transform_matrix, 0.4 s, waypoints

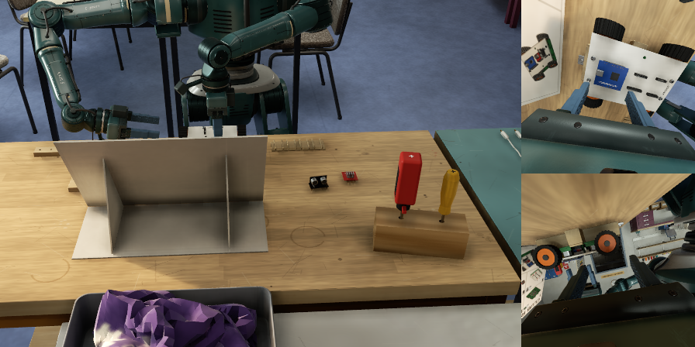R 316 -292 85, 9 97 -21, -100 9 0, 74. L 455 -145 124, 0 0 -100, -99 13 0, 66. Base. Camera 1770 -355 844, -82 20 -54, 24 97 0
right matrix: -0.016 -0.996 0.091 0.316 -0.209 0.093 0.974 -0.292 -0.978 -0.003 -0.209 0.085; gripper: 0.074
left matrix: -0.129 -0.992 0.004 0.455 -0.992 0.129 -0.004 -0.145 0.003 -0.004 -1.000 0.124; gripper: 0.066
base: 0.000 0.000 0.000

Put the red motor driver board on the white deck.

right matrix: -0.016 -0.996 0.092 0.316 -0.209 0.093 0.973 -0.292 -0.978 -0.004 -0.210 0.085
left matrix: 0.232 -0.973 0.000 0.478 -0.973 -0.232 -0.005 -0.069 0.005 0.001 -1.000 0.127; gripper: 0.073
